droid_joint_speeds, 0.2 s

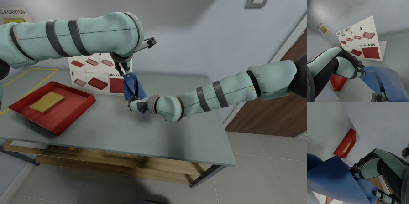R joints 113 33 -108 106 -24 -32 69, 509 151 969, 82 47 -31, -50 87 0, 0, tips 13 32 106, 20 42 105, 6 41 107. L joints 110 60 -76 107 119 -132 167, 549 176 1061, 12 -6 -99, -64 -77 -4, 0, tips 11 -29 106, 19 -42 105, 2 -41 106. Torso joints 195. Base. Head 8 36. Camera 178 13 1314, 68 11 -73, 14 -99 -3

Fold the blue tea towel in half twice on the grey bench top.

[0.04, 0.00, -0.02, 0.00, -0.01, 0.02, -0.03, 1.00, 0.000, 0.000, 0.000, 0.000, 0.000, 0.000, 0.000, 0.000, 0.000, -0.04, 0.03, 0.05, 0.03, -0.04, 0.03, -0.08, 1.00, 0.000, 0.000, 0.000, 0.000, 0.000, 0.000, 0.000, 0.000, 0.000, 0.000, 0.000, 0.000, 0.00, 0.00, 0.00]
